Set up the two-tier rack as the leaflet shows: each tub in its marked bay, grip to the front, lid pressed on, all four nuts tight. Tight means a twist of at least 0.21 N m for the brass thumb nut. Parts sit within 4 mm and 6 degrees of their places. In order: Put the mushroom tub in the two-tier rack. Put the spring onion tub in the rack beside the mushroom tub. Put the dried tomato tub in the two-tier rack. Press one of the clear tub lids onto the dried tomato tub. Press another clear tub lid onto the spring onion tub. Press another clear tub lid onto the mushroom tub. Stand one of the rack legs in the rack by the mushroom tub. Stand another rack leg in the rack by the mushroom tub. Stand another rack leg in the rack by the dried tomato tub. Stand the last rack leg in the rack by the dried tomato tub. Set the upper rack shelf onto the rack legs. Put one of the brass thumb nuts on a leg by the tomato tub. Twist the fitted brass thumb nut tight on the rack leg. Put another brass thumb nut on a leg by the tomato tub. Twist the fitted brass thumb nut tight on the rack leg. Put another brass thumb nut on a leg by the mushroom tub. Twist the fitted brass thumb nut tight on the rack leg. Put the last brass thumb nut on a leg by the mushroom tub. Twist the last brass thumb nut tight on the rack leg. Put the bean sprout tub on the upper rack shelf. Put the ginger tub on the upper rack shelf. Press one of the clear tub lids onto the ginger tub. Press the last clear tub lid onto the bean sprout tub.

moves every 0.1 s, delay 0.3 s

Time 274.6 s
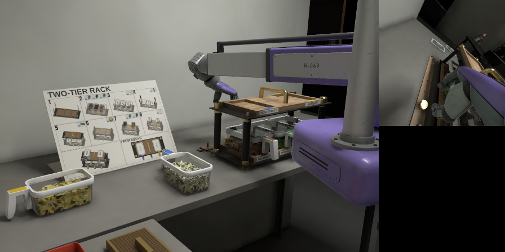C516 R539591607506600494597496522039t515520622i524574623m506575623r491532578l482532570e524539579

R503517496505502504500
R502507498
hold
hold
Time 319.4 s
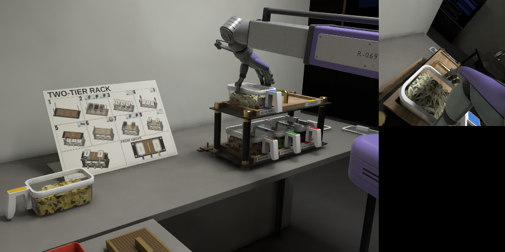C516 R555554568499600501581500558093t515482618i521612614m504613618r488613615l472608594e550506528

R501484499
R501491499
hold
hold
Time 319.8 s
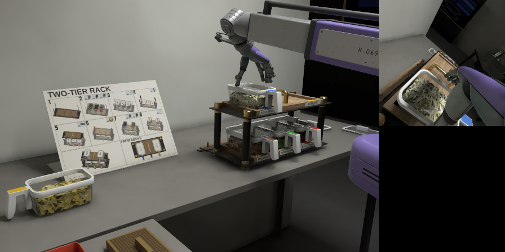C516 R555547568499600501581500558093t515482618i521612615m504613618r488613615l472608593e550499528

R502499500
hold
hold
R501499499i500499500
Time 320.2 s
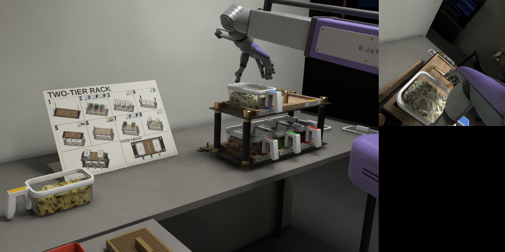C516 R555546568499600501581500558093t515482618i521612615m504613618r488613615l472608593e550499528

Rt500502501i501498502m500499501r500493502l500499501
Rt500504502i502495503m501496502r499467504l501483509
Rt501507504i503493504m502494504r501437491l504454508
Rm502493504r503429466l508433490
Rt500505502r504450463l509442471
Rr502479474l506468471
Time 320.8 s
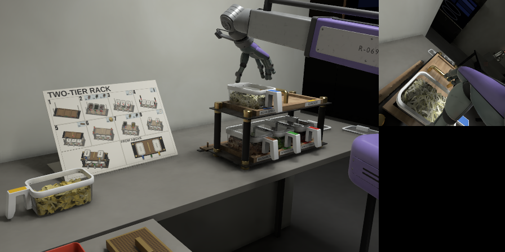C516 R555546568499600501581500558093t515484619i522609617m505611620r487595619l472600599e550499528

Ri500499500
Rr500499497l502498496
R498498495t500504500i500497501m500497500r501498494l502498496
R492495486t500507500i500494502m500493500
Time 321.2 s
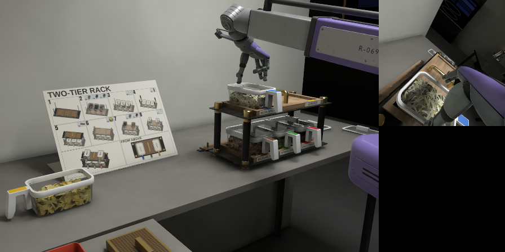C516 R555546568499600501581500558093t515490622i524604619m506605623r491533584l480535576e550499528

R484492476t500510500i500491503m500490500
R477489467t500511500i500492502m500489500
R473487460500500501500t500505500i500493502m500490500
R471486457499500501500t500505500i500497501m500496500
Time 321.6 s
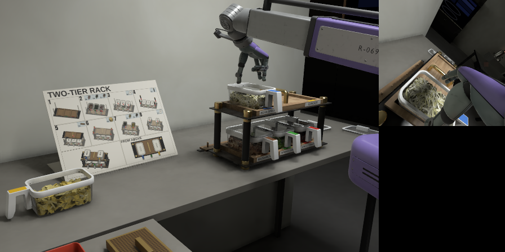C516 R552545564499600501581500558090t515495622i524600620m506601623r491532579l482533571e547498523

R471493458t500503500i500497501m500497500
R473506461499500501500t500502500i500495501
R478521468t500513500i499489501m500493499r500499496l501500498
R484534475498499501500t499500500i500498500m500499500r500500499l501500500
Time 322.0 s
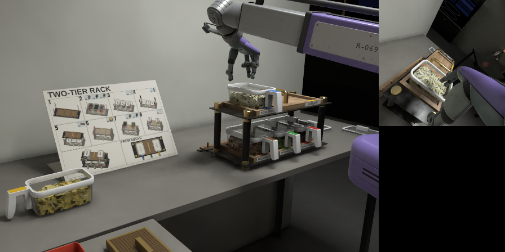C516 R540540548498600501581501558073t515503622i524592622m506590623r492532579l482532571e537494509

R489536483t500508500i500498501m500496500r500500499l500500499
R492531487499500501500t500495500i500505500m500503501r500500501l500500501
R496519492m500502500
R499507497
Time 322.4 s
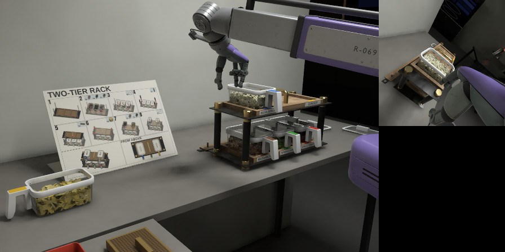C516 R531550536497600500581502559061t515510622i523585623m506587623r492531578l482532570e531504499

R501501499
hold
hold
hold
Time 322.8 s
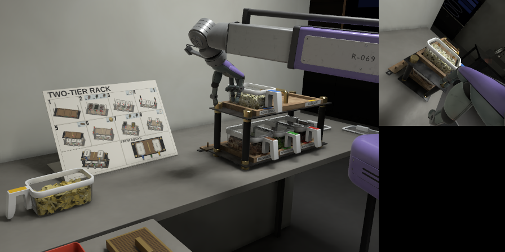C516 R529557533497600500581503559067t515506622i523589623m506589623r492531579l482532570e530508498

B504505500
B512514500
B520523500
R498501502 B526531500
B532538500
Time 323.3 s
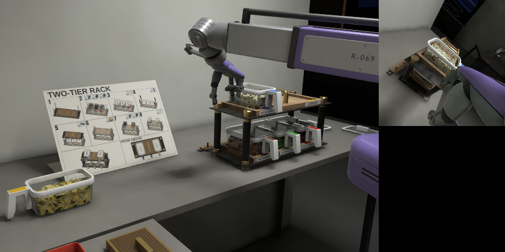C516 R527557534496600500581503559067t515506622i523589623m506589623r492531579l482532570e527508500

B537543500
B540546500
B541548500
B540547500
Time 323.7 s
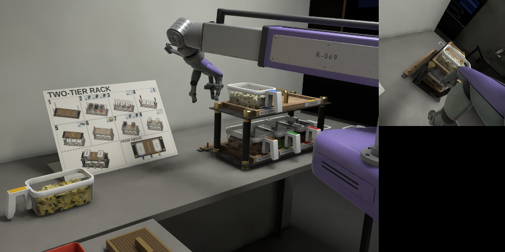C516 R508557545497600500581503559067t515506622i523589623m506589623r492531579l482532570e509508510

B537543500
B533538500
B528532500
B520523500
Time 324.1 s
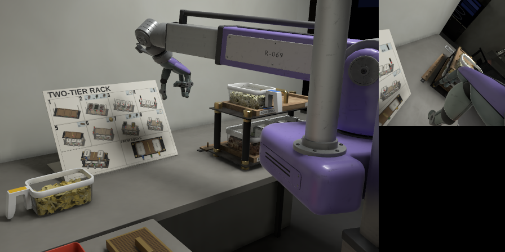C516 R484558558497600499581503559067t515506622i523589623m506589623r492531579l482532570e485508522

B512514500
hold
hold
R495502490
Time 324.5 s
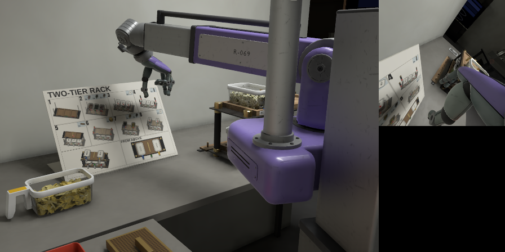C516 R472558564497600499581503559067t515506622i523589623m506589623r492531579l482532570e475508529

R485506481
R478509471
R474511464499500501500
R472512460
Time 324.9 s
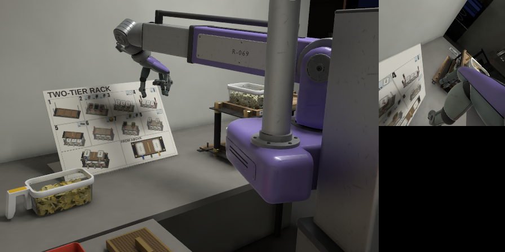C516 R469559561497600500581503559067t515506622i523589623m506589623r492531579l482532570e471510526

R471513458499499501500
R471513458499499501500
R471513458498500501500
R471513458498500502500
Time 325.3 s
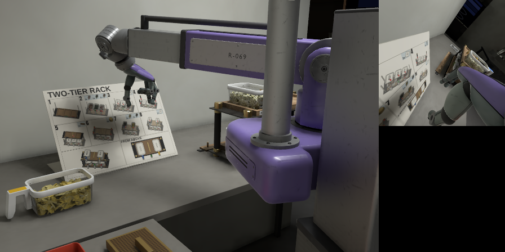C516 R457564545496600499581504559067t515506622i523589623m506589623r492531579l482532570e461514513

R470513458
R470512459
R470513458498499501500
R471513459
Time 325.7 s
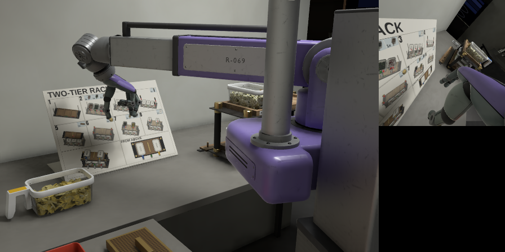C516 R444570527495600498580506559067t515506622i523589623m506589623r492531579l482532570e450518499

R471513459
R470513459499500501500
R470512459499500502500
R471513458498500502500
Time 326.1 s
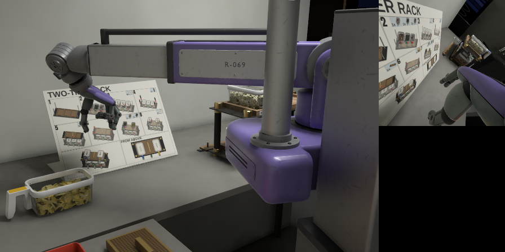C516 R431576510494600497580507560067t515506622i523589623m506589623r492531579l482532570e438523485

R471513458
R470513458
R470512459499499501500
R470513459498499502500
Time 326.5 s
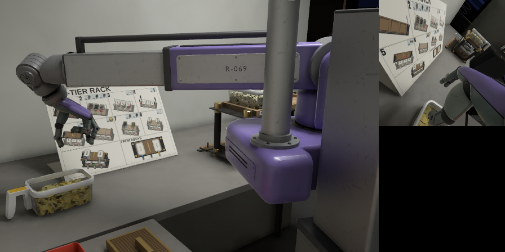C516 R418582492493600496580508560067t515506622i523589623m506589623r492531579l482532570e427528471

R471513459
R472512461
R473511463499500501500
R478509469
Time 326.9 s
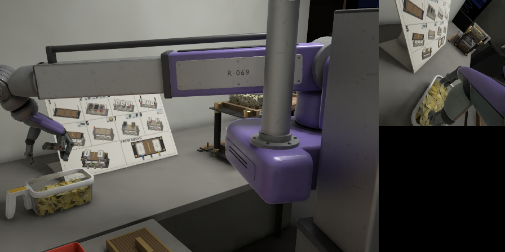C516 R405587475492599494579510560067t515506622i523589623m506589623r492531579l482532570e414532456

R484507477499499501500
R492503488
R498500497499500501500
hold
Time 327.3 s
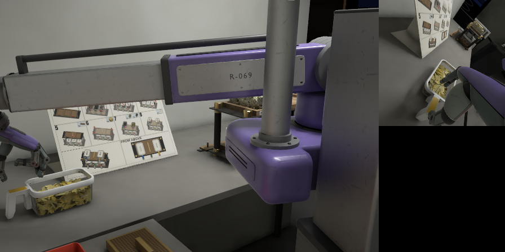C516 R395592462491599494579511560067t515506622i523589623m506589623r492531579l482532570e405536445

hold
hold
hold
R500500501
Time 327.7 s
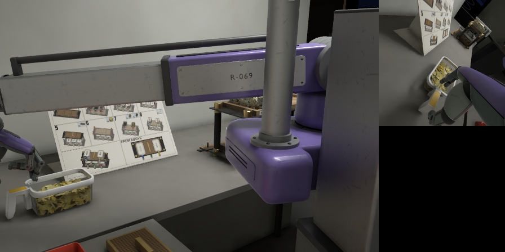C516 R394592461490599493579512560067t515506622i523589623m506589623r492531579l482532570e404536444

R500500502
hold
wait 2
R502505499
R504511498500499500500
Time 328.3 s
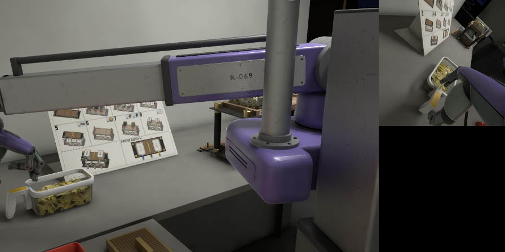C516 R394592461490599493579512560067t515506622i523589623m506589623r492531579l482532570e404536445

R504515498
R503516499t500503500m500498500
R501515500t500506500i500497500m500495500
R501513501
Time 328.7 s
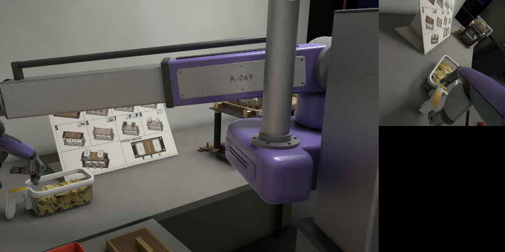C516 R394596460490599493578512561067t515506622i523589623m506589623r492531579l482532570e405540444

R501508501i500496500m500495500
Ri500496500m500495500
Ri500495500m500495500
Rt500501500i500495500m501500500
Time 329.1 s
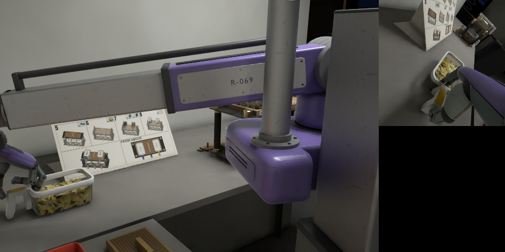C516 R395602460490599493578512561058t515512622i523586623m506584623r492531579l482532570e405545444

Rt500502500i500495500m500501500
Rt500500499i501500500m500499500
Rt500514498i500493500m499491499r500499497l501500499
Rt502529493i499485499m499483496r500499496l501499497
Rt503538488i498479497m499479494r500499496l502499496
Rr500499496l502499496
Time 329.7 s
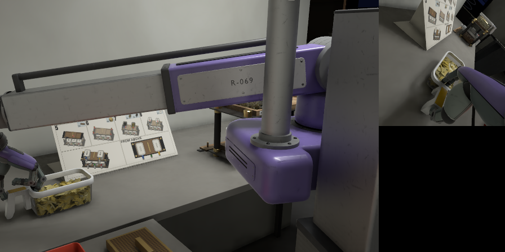C516 R395602460490599493578512561055t516512622i524582623m506582623r492531578l482532570e405545444

Rt503538487i498478497m500478494r500499496l502500496
Rr500499496l501499496
Rr500499496l501499496
Rr500499496l500499496
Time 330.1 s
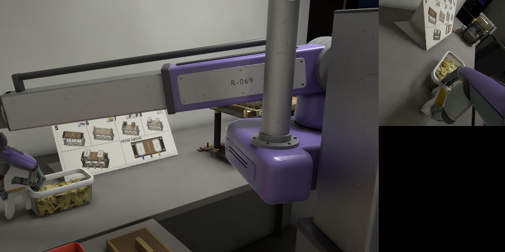C516 R395602460491599493578512561050t515515622i524580623m506580623r492530574l483531566e405545444

Rr500499496
R501493500r500499496l500500498
R501483500r500499496l501501498
R508473504500499500500
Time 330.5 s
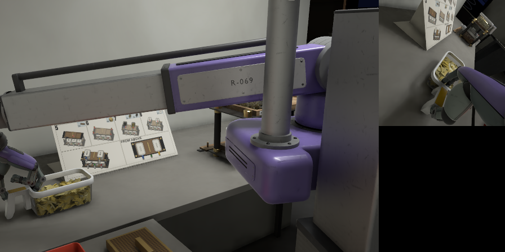C516 R395602460490599493578512561050t515515622i524580623m506580623r492529570l484530561e405545444

R520468511500496500500
R532466518500494500500r500500497l500501499
R540467522500492499500
R544469524501492499500
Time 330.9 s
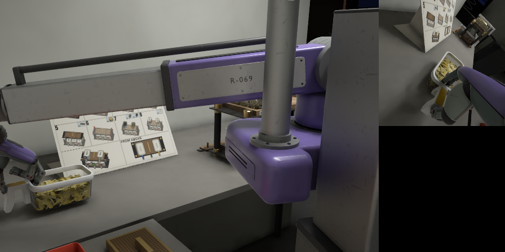C516 R397595461490599492578513562050t515516622i524581623m507581623r492528567l484531558e410537446

R545470525501492499500
R544470525501491499500
R543470524501491499500
R544470524501492499500
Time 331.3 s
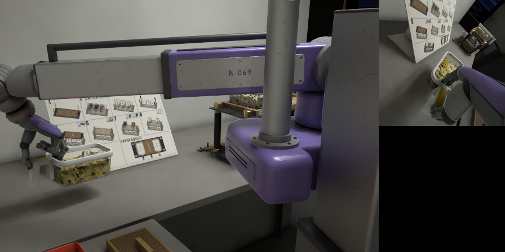C516 R413582470490599491570513570050t515516622i524581623m507581623r492528565l483531556e430526453

R544471524501492499500
R544471524501491499500
R544471524502491498500
R544470524502492498500
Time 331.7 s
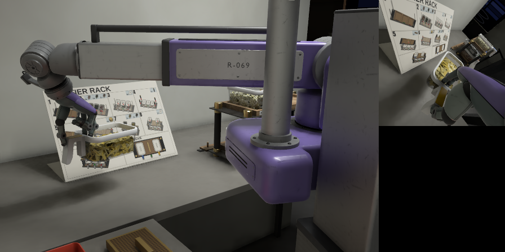C516 R429571479491599490562514577050t515516622i524581623m507581623r492528565l483531556e445518458

R544470524501492499500
R544470525501492499500t504537487r500501498
R544470525501491499500
R538469528501491499500
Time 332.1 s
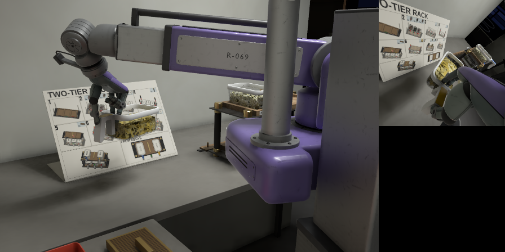C516 R450558490493599489550513586050t515516622i524581623m507581623r492528565l483531556e470506466

R530467534501491499500
R522466540502490499500
R520468543502490499500
R521472545501491500500
